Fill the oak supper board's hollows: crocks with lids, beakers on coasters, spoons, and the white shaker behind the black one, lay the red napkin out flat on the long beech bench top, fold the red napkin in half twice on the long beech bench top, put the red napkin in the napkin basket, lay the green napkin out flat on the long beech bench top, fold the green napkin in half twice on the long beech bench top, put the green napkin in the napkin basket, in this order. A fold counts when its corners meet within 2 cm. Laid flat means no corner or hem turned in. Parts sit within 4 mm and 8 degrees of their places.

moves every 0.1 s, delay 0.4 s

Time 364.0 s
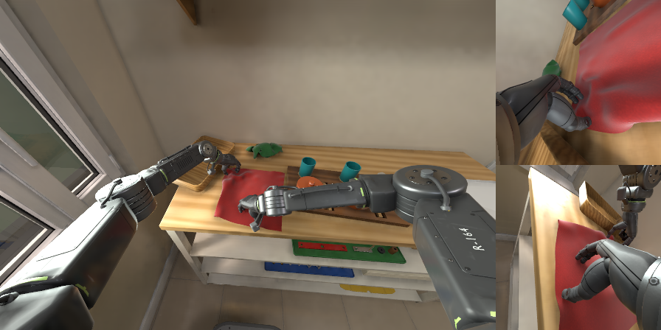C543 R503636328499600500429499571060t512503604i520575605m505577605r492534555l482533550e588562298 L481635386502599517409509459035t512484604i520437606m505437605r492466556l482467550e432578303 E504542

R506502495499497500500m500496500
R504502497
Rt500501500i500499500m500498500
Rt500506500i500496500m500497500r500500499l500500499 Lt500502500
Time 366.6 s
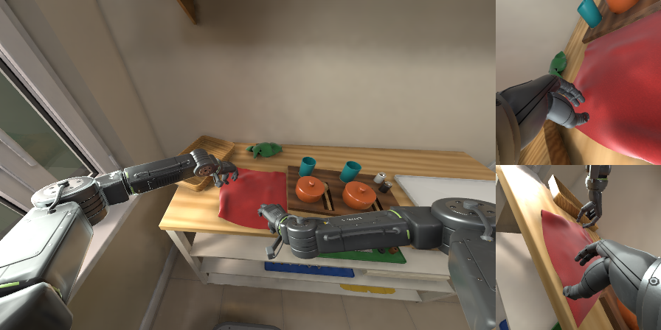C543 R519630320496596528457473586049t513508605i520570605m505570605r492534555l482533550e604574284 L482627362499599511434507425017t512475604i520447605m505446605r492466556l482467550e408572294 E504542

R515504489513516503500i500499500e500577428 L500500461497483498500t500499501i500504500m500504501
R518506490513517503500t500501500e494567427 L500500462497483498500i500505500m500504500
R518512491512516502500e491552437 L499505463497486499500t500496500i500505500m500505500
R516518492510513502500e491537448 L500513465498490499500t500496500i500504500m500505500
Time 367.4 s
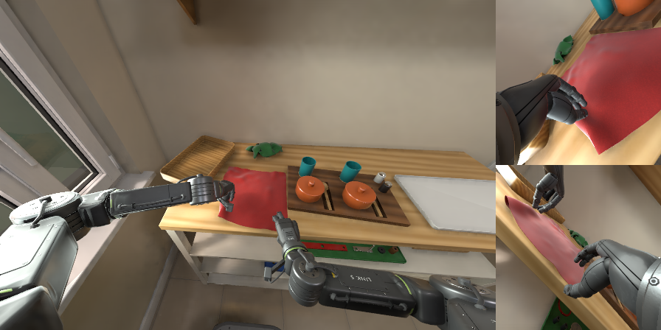C543 R528632315500585553490447584045t513511604i520568605m505568605r492534555l482533550e605607255 L482628338500600506466506406001t513468604i520456606m505454605r492466556l482467550e403578288 E504542

L500504498t503478490i496512495m499511494
Lt504472485i495515493m498514492r500500497l501500498
Ll500500498
Lt505475486i498516492m500511493r500500498l500500498
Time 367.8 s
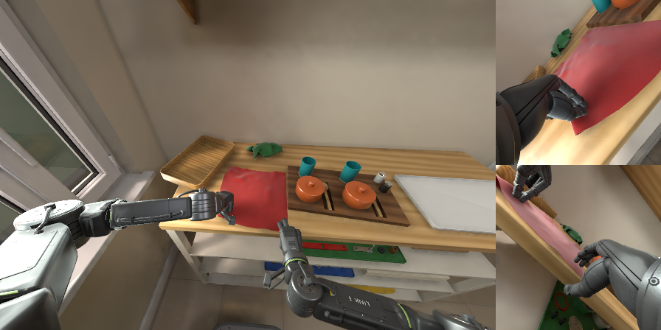C543 R530639314503582557495443582044t513511604i520568605m505568605r492534555l482533550e603611246 L483634332501600505469505405000t513465604i520458605m505458605r492466555l482467550e403582286 E504542

Lr500500498l500500498
Li495513493m498512492r500500498l501499498
Lr500500498
Ri500498500 Lr500500498l500500498
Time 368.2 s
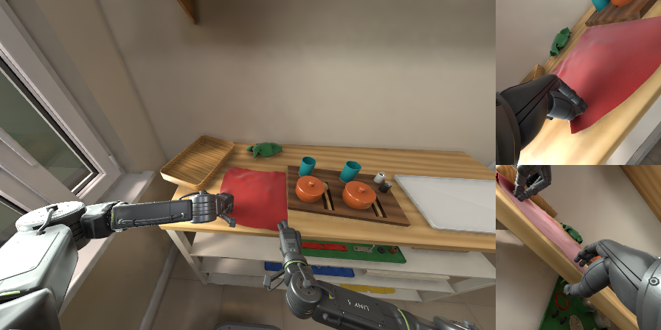C543 R530639314503582558495443582045t513511604i520568605m505568605r492534555l482533550e603612246 L483634332501600505469505405000t512461603i520461605m505461604r492466552l482467547e403582286 E504542

Lr500500498l500500498
Lr500499498
Ll500499499
hold
Ri500497500 Lr499499499
Ll500499500
Lr500499499
Lr500499499
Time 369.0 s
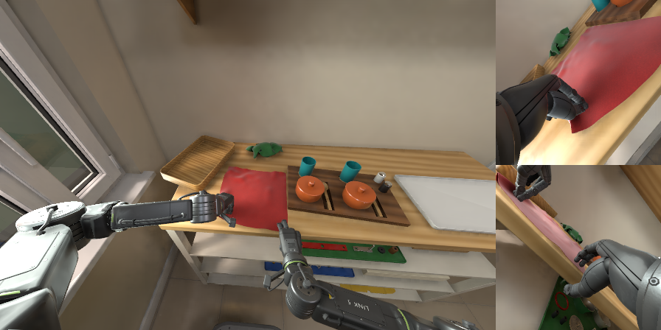C543 R530639314503582558496442582045t513511604i520568605m505568605r492534555l482533550e603612246 L483634332501600505469505405000t513460603i520461605m505461604r492464547l482465543e403582286 E504542

hold
hold
hold
Ri500497500
hold
hold
hold
Ri500496500
hold
hold
hold
hold
hold
R500501499
hold
Ri499496499
hold
hold
Ri500496500
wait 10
Ri500496501
hold
hold
hold
hold
Ri501497499 L500501500
L500502499
L501502499
L505502498
Ri500497500 L508502497
L511502496
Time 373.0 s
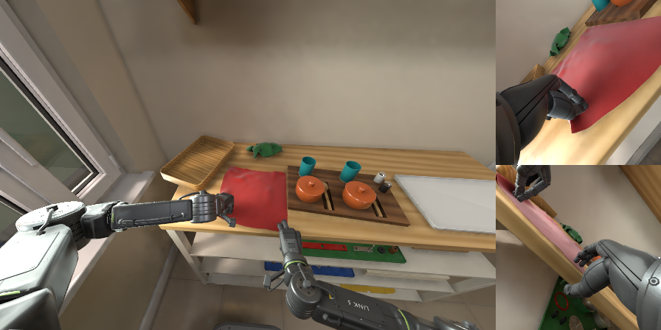C543 R530639314503582558496442582044t513511604i520567605m505568605r492534555l482533550e603612246 L483635332501600505469505405000t513460603i520461605m505461604r491464547l482465543e403582286 E504542

L513502496
Ri499497500 L514501496
L514501496
L514501495
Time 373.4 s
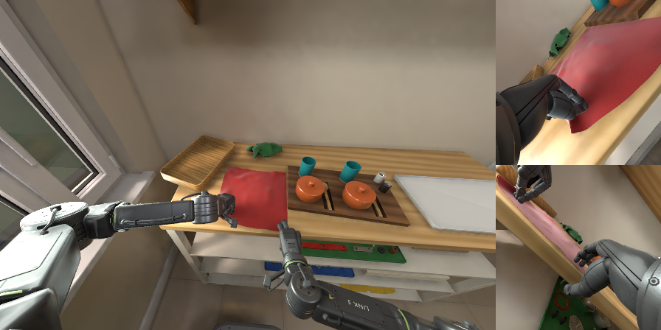C543 R530639314503582558496442582044t513511604i521568605m505568605r492534555l482533550e603612246 L485635332500600506469505405000t513460603i520461605m505461604r491464547l482465543e404583287 E504542

L514501495
L514501495
L513501496
L509501497
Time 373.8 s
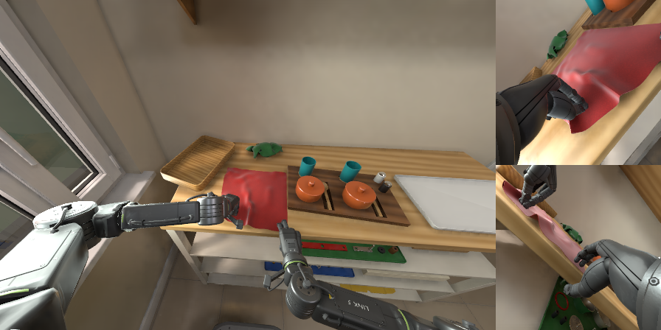C543 R530639314503582558496442582044t513511604i520568605m505568605r492534555l482533550e603612246 L489635331501600506469505405000t513460603i520461605m505461604r491464547l482465543e408584289 E504542

hold
hold
hold
hold
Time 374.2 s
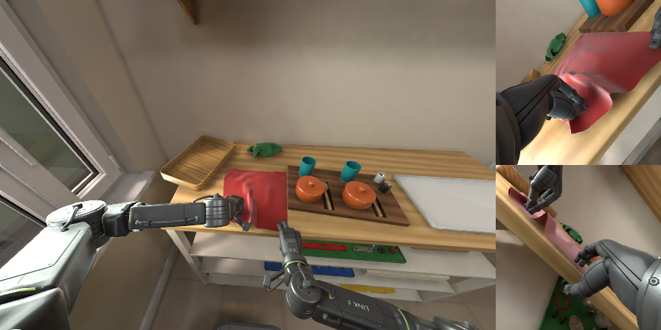C543 R530639314503582558495442582044t513511604i520568605m505568605r492534555l482533550e603612246 L493635330500600505469505405000t513460603i520461605m505461604r491464547l482465543e411586290 E504542

hold
hold
hold
hold
hold
hold
Ri500496500
hold
hold
hold
hold
hold
hold
hold
hold
hold
hold
hold
hold
Ri499497500
hold
hold
hold
hold
hold
hold
hold
hold
Ri500496500
hold
hold
hold
hold
Ri500497500
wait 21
Ri500497499
hold
hold
hold
hold
Ri499497500
Ri499497501
hold
hold
Ri500497500
hold
hold
hold
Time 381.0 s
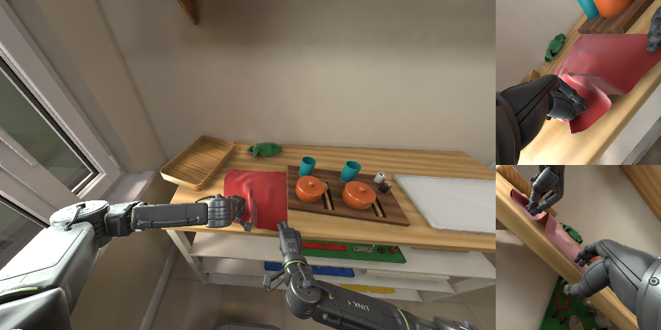C543 R530639314503582558495442582044t513511604i520568605m505568605r492534555l482533550e603612246 L493635330501600505469505405000t513460603i520461605m505461604r491464547l482465543e411586291 E504542

hold
hold
hold
hold
hold
hold
hold
hold
Ri500498499
hold
hold
hold
hold
Ri500497500
hold
Ri500497501m500499500
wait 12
Ri500498499
hold
hold
hold
Rm500501500
hold
Ri500497500
Ri500497501
hold
hold
hold
hold
Rm500499500
hold
hold
hold
Ri500498499
hold
hold
hold
hold
Rm500501500
hold
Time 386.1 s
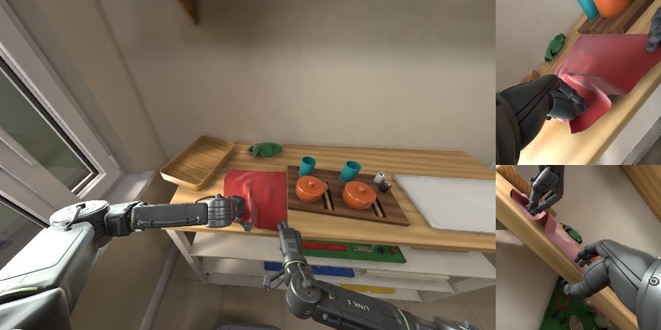C543 R530639314503582558496442582045t513511604i520568606m505568606r492534555l482533550e603612246 L493635330500600505469505405000t513460603i520461605m505461604r491464547l482465543e411586291 E504542

Ri500497501m500501501
Rm500500501
hold
Rm500499500
hold
hold
hold
Ri500498499
hold
hold
hold
hold
Rm500500499
hold
hold
hold
Ri499497501m500500501
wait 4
Ri500497500
L500501499501500500500
L500501498503499499500
Ri500497499 L500502496507499498500
L499502493511499496500
L499502491514499495500
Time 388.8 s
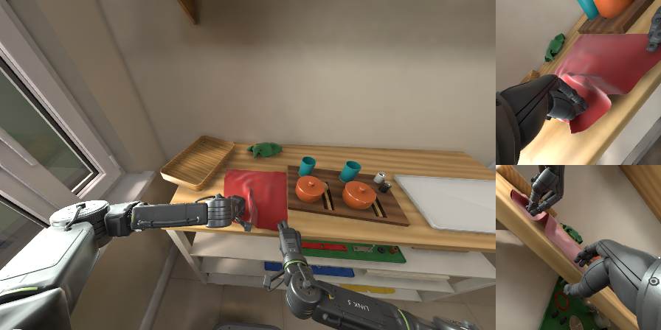C543 R530639314503582558495442582044t513511604i520568606m505568606r492534555l482533550e603612246 L493635330501600506469506405000t513460603i520461605m505461604r491464547l482465543e411586291 E504542

L499503490516499494500
Ri500498500 L499504490517498494500
L499504489518498494500
L499505489518498494500
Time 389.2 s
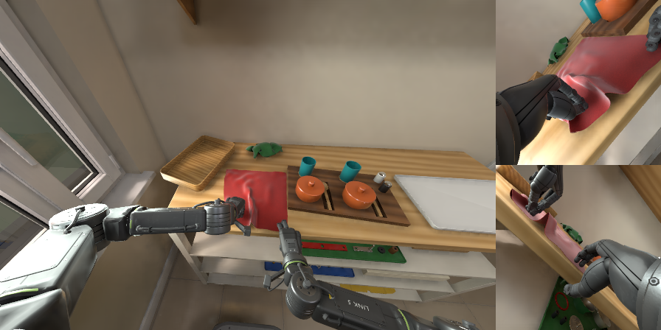C543 R530639314503582558495442582044t513511604i520568605m505568606r492534555l482533550e603612246 L493635329503599515470515406000t513460603i520461605m505461604r491464547l482465543e410588288 E504542

Rm500500499 L499506489518499493500
L499506490518499493500
Ri500497500 L499507490517499494500
L499507491514499495500m498513493
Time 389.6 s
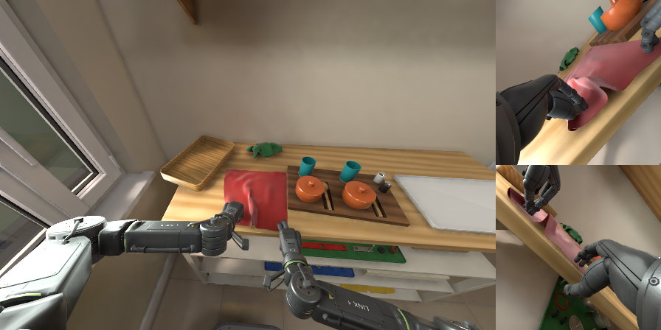C543 R530639314503582558495442582045t513511604i520568605m505568606r492534555l482533550e603612246 L493635327508594534474535410000t513460603i520461604m505460604r491464547l482465543e408593283 E504542

Rm500500501 L499507493511499496500
L500506494507499497500
L500506496
hold
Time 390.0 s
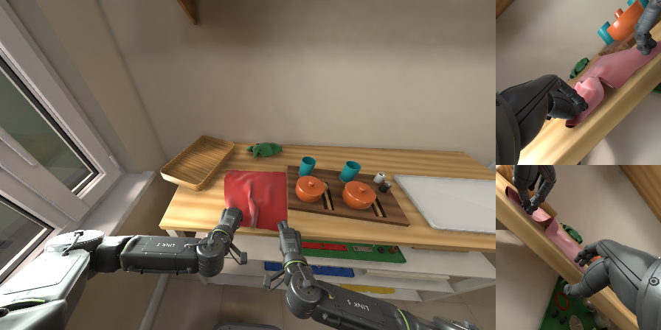C543 R530639314503582558495442582045t513511604i520568605m505568605r492534555l482533550e603612246 L493635325513585551478553418000t513459602i520461605m505459604r491464547l482465543e407598278 E504542

L500506498500500500500
Ri500496500 Lm498514492
hold
hold
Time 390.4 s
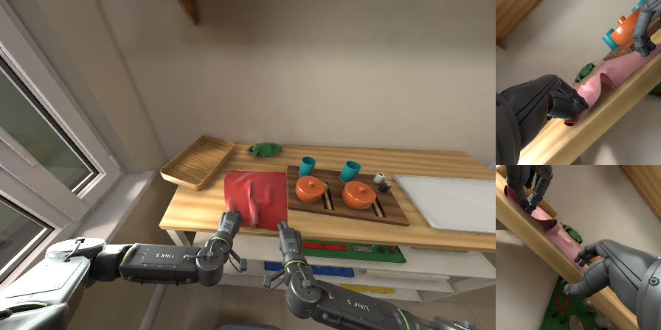C543 R530639314503582558496442582045t513511604i520568605m505568605r492534555l482533550e603612246 L493635324515581557480559422000t513459602i520460605m505459605r491464547l482465543e407600276 E504542

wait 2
Le500511487
Le500523471
Le502533456
Le506538446
Rm500500499 L500505499e511539441
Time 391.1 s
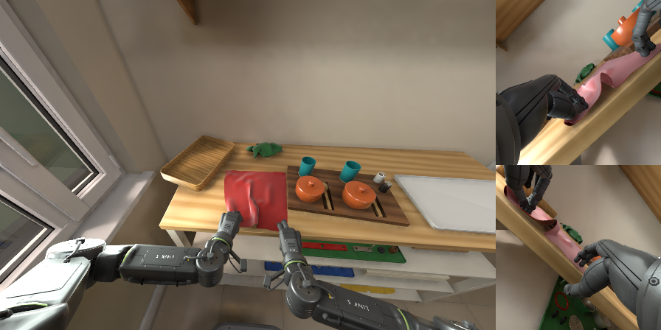C543 R530639314503582558496442582044t513511604i520568605m505568605r492534555l482533550e603612246 L493635324515581557480559422000t513459602i520460605m505459605r491464547l482465543e407601275 E504542

Le517538438
L499505499500500500500e524536436
Le531534434
Rm500500501 Le538531434
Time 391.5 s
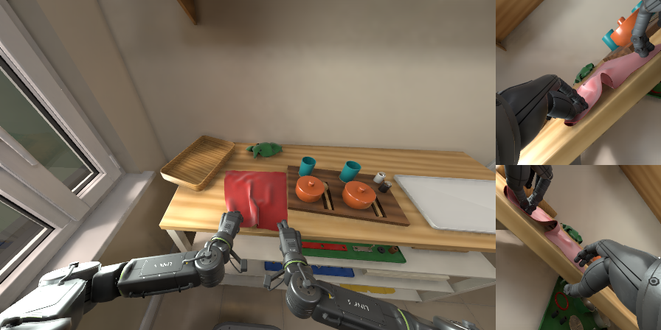C543 R530639314503582558496442582044t513511604i520568605m505568605r492534555l482533550e603612246 L493635324515581557479559422000t513459602i520460605m505459604r491464547l482465543e408611261 E504542

Le546527435
L498506500e549521440
Le538513456
hold
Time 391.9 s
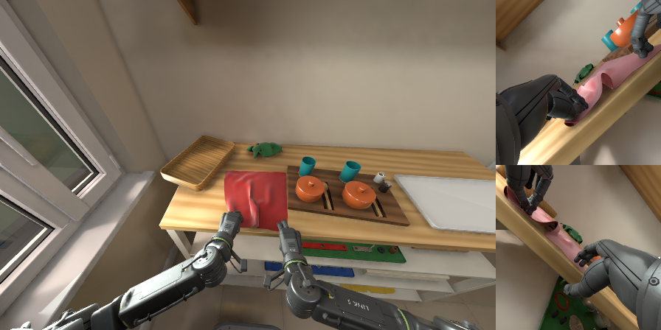C543 R530639314503582558496442582044t513511604i520568605m505568605r492534555l482533550e603612246 L494635324516581557479559422000t513459602i520461605m505460604r491464547l482465543e417622243 E504542

hold
Ri500496501
hold
hold
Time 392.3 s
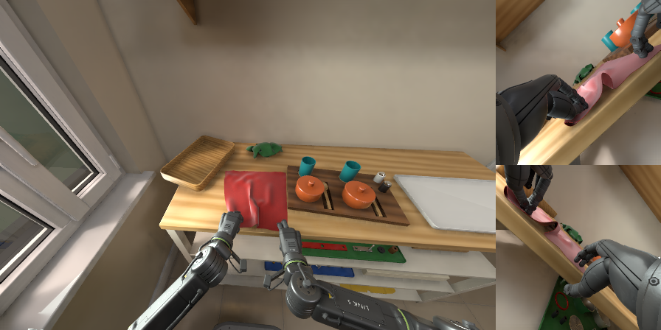C543 R530639314503582558496442582044t513511604i520568605m505568605r492534555l482533550e602612247 L493635324516581557479559422000t513459602i520460605m505460604r491464547l482465543e428627229 E504542

Ri499497500
Ri499497499
hold
hold
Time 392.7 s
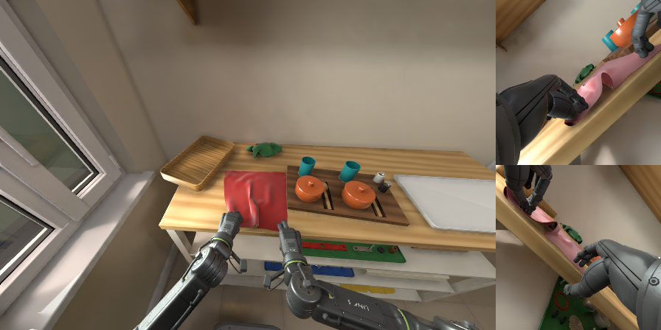C543 R530639314503581558496442582044t513511604i520568606m505568605r492534555l482533550e603612246 L493635324515580557479559422000t513459602i520460605m505459604r491464547l482465543e430627228 E504542

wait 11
Ri500497499
hold
hold
Ri500497500
hold
hold
hold
hold
hold
hold
Ri500497501
hold
Rm500500499
hold
Ri499498500m501500500
Rm500500501
hold
Ri500498499
hold
hold
Ri500498500
hold
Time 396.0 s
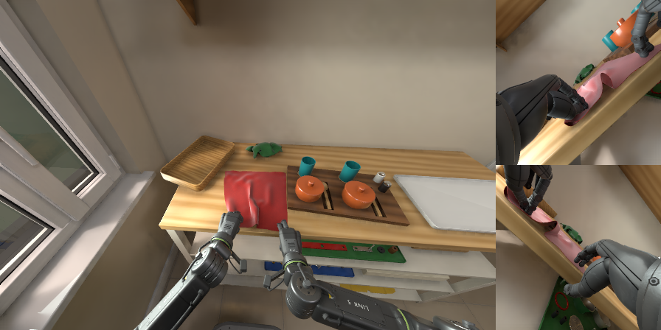C543 R530639314503582558496442582044t513511604i520568605m505568605r492534555l482533550e602612246 L493635324515580557479559422000t513459602i520460605m505460604r491464547l482465543e430627228 E504542

hold
Rm500500499
hold
hold
hold
Rm500500501
hold
hold
hold
Ri501498500
hold
hold
hold
hold
hold
Ri499498500m500500499
hold
Ri499498501
hold
Rm500500501
hold
hold
Ri500497499
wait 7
Ri501497500
hold
hold
Ri500497500
Rm500500499
hold
Ri499497500
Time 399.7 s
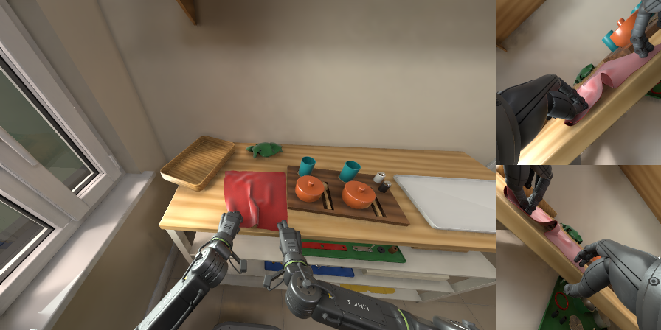C543 R530639314503582558496442582044t513511604i520568605m505568605r492534555l482533550e602612246 L493635324515580557479559422000t513459602i520460605m505459604r491464547l482465543e430627228 E504542

Rm500500501
Rm500500501
L498505500
L498504499
L497503497498499501500
L496503495498497501500
L495504494499496500500
L495505493499495500500
L494506492499495500500
L494507492499494500500
L493507491499494500500
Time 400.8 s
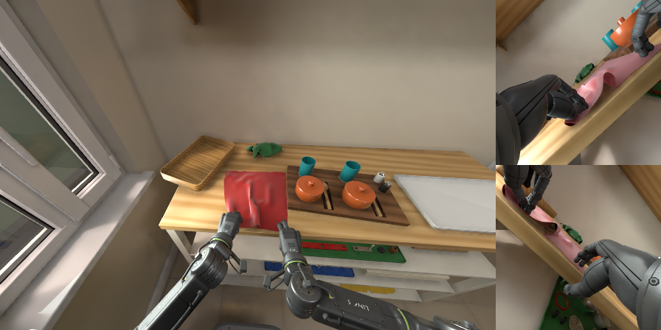C543 R530639314503582558496442582044t513511604i520567605m505568605r492534555l482533550e603612246 L493635323514581557480558421000t513459602i520461605m505460604r491464547l482465543e430627226 E504542

L493508492499494501500
L492508492499493501500
L491509493499491501500
Rm500500499 L490509495499489500500m498514492
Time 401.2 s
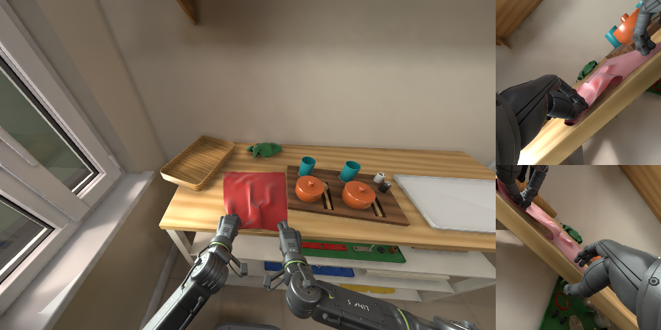C543 R530639314503582558495442582044t513511604i520567605m505568605r492534555l482533550e603612246 L491635321512581558485559421000t513459602i520460605m505459605r491464547l482465543e433627222 E504542

L490508496499487500500
L490508497499487500500
L491507497498488501500
Rm500500501 L493507498498491501500
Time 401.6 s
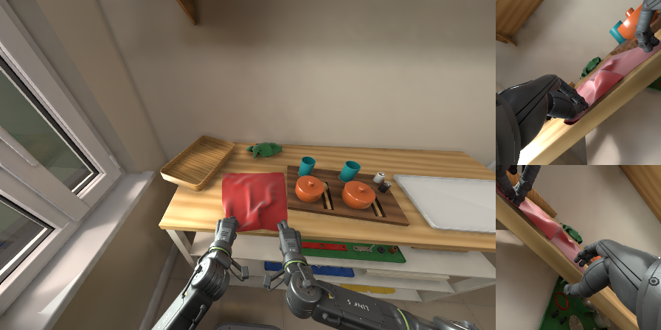C543 R530639314503582558495442582044t513511604i520568605m505568605r492534555l482533550e602612247 L489636319507581559490559420000t513458602i520460605m506458605r491464547l482465543e436627217 E504542

hold
L496507500
hold
L497507500499499500500
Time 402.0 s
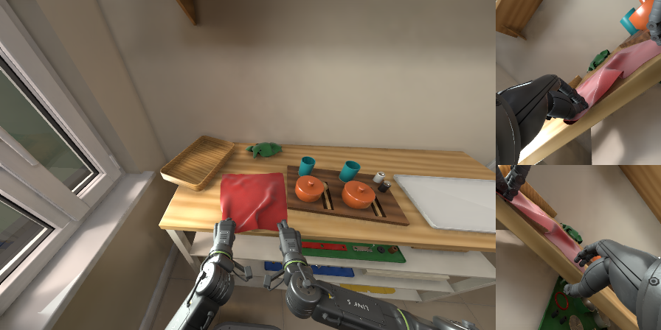C543 R530639314503582558496442582044t513511604i520568605m505568605r492534555l482533550e602612247 L486636318500581559501559419000t513458602i520460605m505459604r491464547l482465543e443627212 E504542

hold
Ri500497499
L497507501
L497506501
L497504500500501500500e492500503
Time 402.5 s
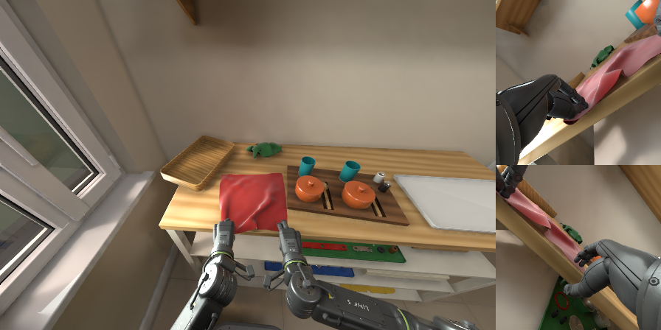C543 R530639314503582558496442582044t513511604i520568605m505568605r492534555l482533550e602612247 L486636317498581559503559419000t513458602i520460605m505459604r491464547l482465543e445627212 E504542

Ri500498500 L497501499501502500500e487500504
L496497497502503500500e483499503
Ri500498501 L495493495504504500500
L493490493506505500500
L493489491507505500500
Rm500500499 L494491491506505500500
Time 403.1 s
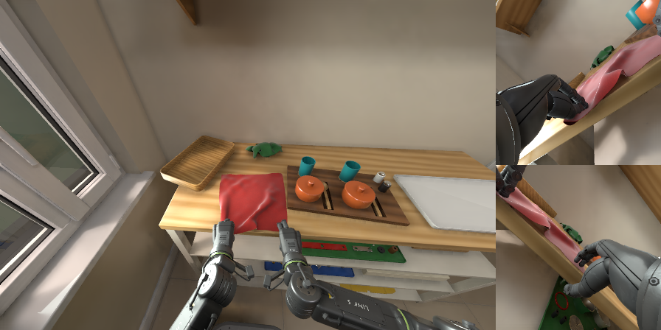C543 R530639314503582558496442582044t513511604i520567605m505568605r492534555l482533550e602612246 L486635317498580559502559420000t513458602i520460605m505460604r491464547l482465543e442627212 E504542

L495494492504504500500
Lt503482490i496510495m499510494
Ri500498500m500500501 Lr500500501
Rm500500501 L499500499501500500500t503480489i496511494
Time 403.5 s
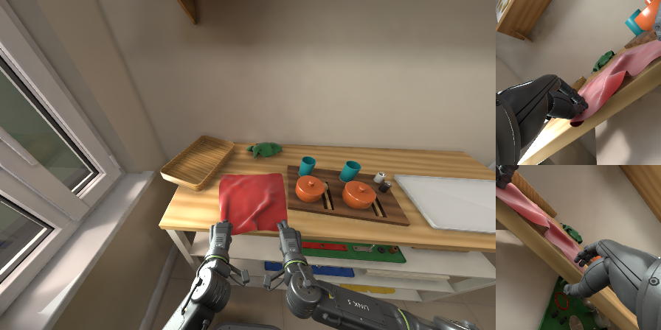C543 R530639314503582558496442582044t513511604i520567606m505568605r492534555l482533550e603612246 L484632315501577564499564423000t513459602i520460605m505461604r491464547l482465543e436625210 E504542

Lt504478487i497513493m499511492
Lm499511493r500500499
Li496512494
L501500499t504479488i497511495
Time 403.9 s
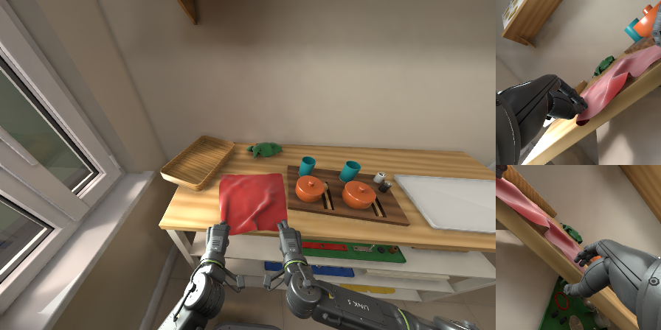C543 R530639314503582558496442582044t513511604i520567606m505568605r492534555l482533550e603612246 L483631313503575566496566425000t512459602i519460605m505461604r491464547l482465543e434624209 E504542

L502500497502501500500t502488494i498505497m500505496r500500501l500501502
L504500495504503499500t501501500i500498500m500498500r500502506l501503503
L507501492506505499500t500514502i501489501m500488501r500501505l501502506
L510501489508506499500t500509502i500495500m500494501r500501506
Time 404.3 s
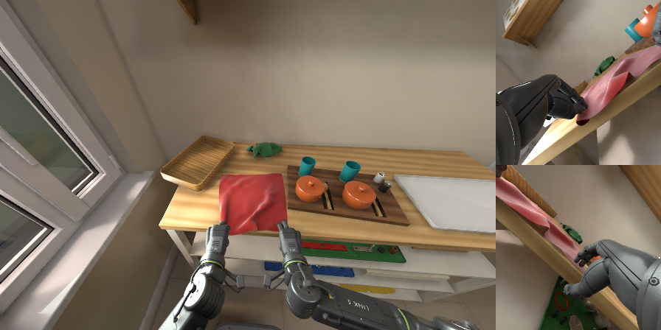C543 R530639314503582558496442582044t513511604i520567606m505568606r492534555l482533550e603612246 L483631313503575566496566425000t513459602i519461605m505460604r492464547l482465543e434624208 E504542

Ri500498499 L513503487510507498500t499514502i500492500m500490501l500500503
L513506487512508498500t500513501i500490500m500489501
L511511491512508498500t500516500i500485500m500485500r500500501l500500501
Ri500498500 L509515496511507498500t500514500i500487500m500487500
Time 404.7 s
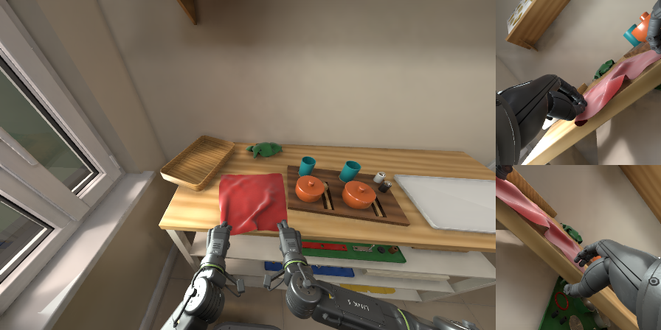C543 R530639314503582558496442582044t513511604i520567606m505568606r492534555l482533550e603612246 L485631312506571570494570429001t513466603i520452605m505452605r492466553l482467548e434623206 E504542

L508516503508505499500
L506513508506503499500
L504508509
L502504508
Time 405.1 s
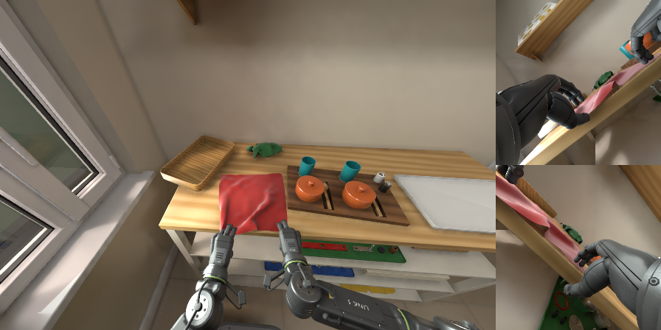C543 R530639314503582558496442582044t513511604i520568605m505568605r492534555l482533550e603612246 L489634309512562578490579439032t513483604i520438605m505438605r492466555l482467550e435622202 E504542

hold
Ri500499501
hold
hold
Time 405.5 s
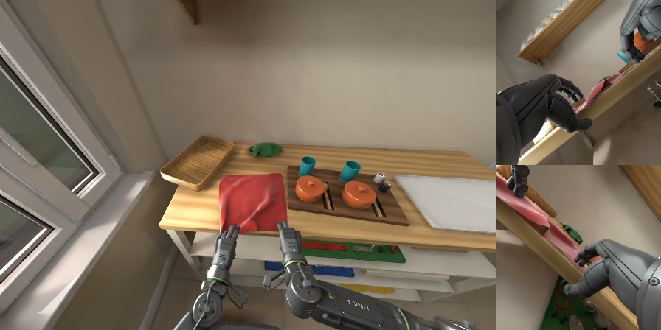C543 R530639314503582558496442582044t513511604i520567605m505568605r492534555l482533550e603612246 L491637311515557581489582444039t512487604i520435605m505435605r492466555l482467550e433623206 E504542

Rm500499499
Ri499498500
L500500501
Ri500497500
Rm500501501
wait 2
Ri500497499 L499503500
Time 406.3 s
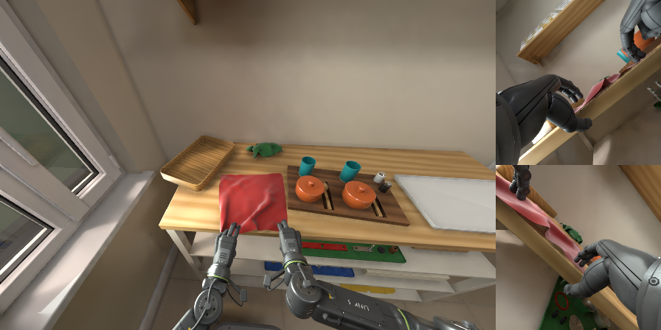C543 R530639314503582558495442582044t513511604i520568606m505567605r492534555l482533550e603612246 L491637312515557581489582444040t512487604i520435605m505434605r492466555l482467550e434623207 E504542

L500507500
L500510500
L500511499
Ri500497500m500499500
Lt500497500i500502500m500503500
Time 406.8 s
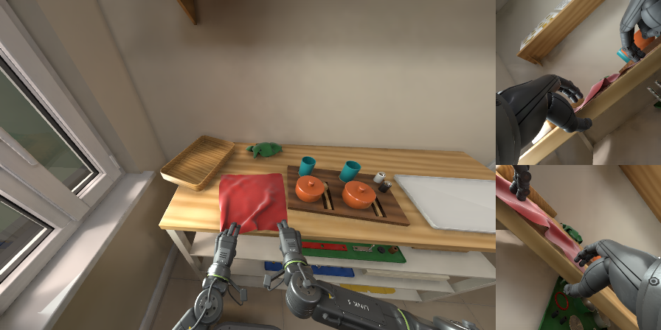C543 R530639314503582558496442582045t513511604i520568605m505568605r492534555l482533550e603612246 L491638312515557581489582444040t512487604i520435605m505434605r492466555l482467550e434624207 E504542

Lt500494500i500503500
L499499500t500498500i500502500m500502500
Ri499497500 L499498500t500499500
L499497500t501494499i500504499m500504499r500500499l500500499
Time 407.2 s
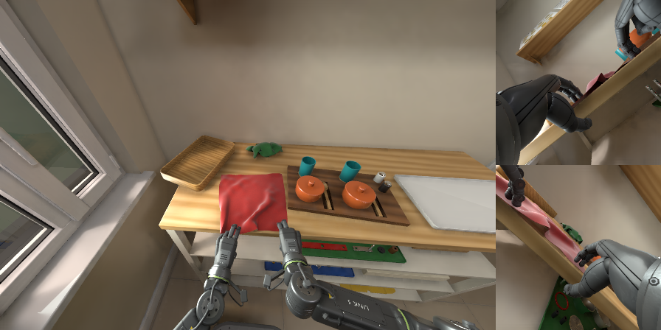C543 R530639314503582558496442582044t513511604i520568605m505568605r492534555l482533550e603612246 L491640312515557581489582444039t512486604i520435605m505435605r492466555l482467550e433624208 E504542

L500497500t500499500i500502500m500502500r500500501l500500501
Rm500499499 L500497500t500497500i500504500m500505500r500500501l500500501
L500497500t500498501i500504501l500500501
L500496499t500495500i500504500m500505500
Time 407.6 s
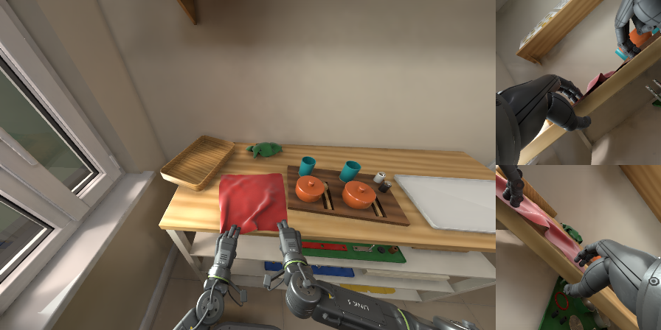C543 R530639314503582558496442582044t513511604i520568605m505568605r492534555l482533550e603612246 L491640312515557581489582444032t513482604i520438605m505438605r492466555l482467550e433624208 E504542

L500496499i500505500m500505500l500500499
Ri500496501m500500501 L500496499t500496500i500506500m500505500
L500496499t500497500i500505500m500505500
L500496500t500497500i500506500m500505500
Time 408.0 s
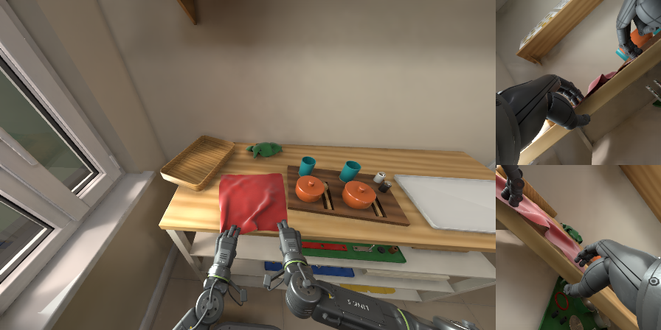C543 R530639314503582558495442582044t513511604i519568605m505567605r492534555l482533550e603612246 L491639313515558580489582443024t513478604i520442606m505442605r492466556l482467551e433624208 E504542

L499496500t500496500i500506500m500505500
Ri501497500 L499496500i500506500m500505500
Ri501497499 Lt500496500i500507499m500506499
Lt500496500i500507499m500506500
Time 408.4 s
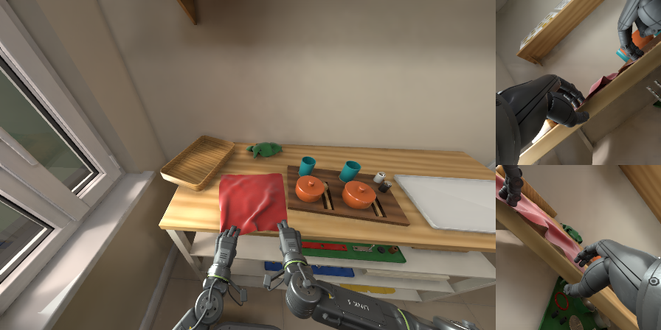C543 R530639314503582558496442582044t513511604i520567606m505567605r492534555l482533550e603612246 L491638312515557581489582444013t513474604i520448606m505448605r492466556l482467550e433624207 E504542

Lt499496500i500506499m500505500
Lt499496500i499505499m500506500
Lt500495500i499505499m500507499
Ri499497500 Lt500494500m500502499
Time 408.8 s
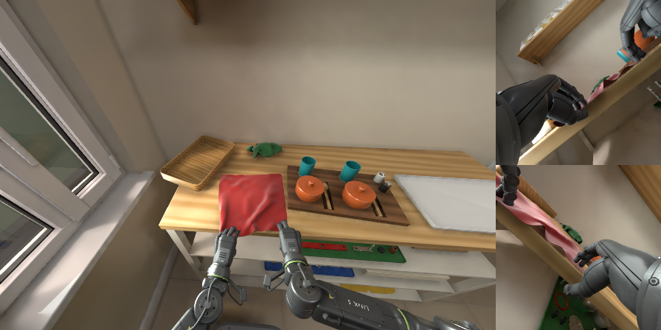C543 R530639314503582558496442582044t513511604i520567605m505567605r492534555l482533550e603612246 L491637312515557581489582444002t513470604i521456605m505454606r492466556l482467550e434623207 E504542

Lt500493500
Lt500492499i499502499m499504498
Rm500500499 Lt501487495i498506498m499510496r500500499
Lt503477491i496510496m498516493r500500497l500500498
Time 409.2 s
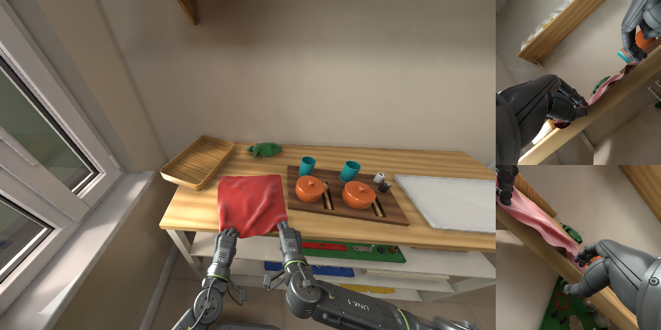C543 R530639314503582558496442582044t513511604i520567605m505568605r492534555l482533550e603612246 L491636312515557581489582444000t513468605i521459605m506456607r492466556l482467550e434623207 E504542

Lt504472487i495512494m497518491l501500498
Ll501500498
Rm500500501 Li495510495r500500498l501499498
Lr500500498
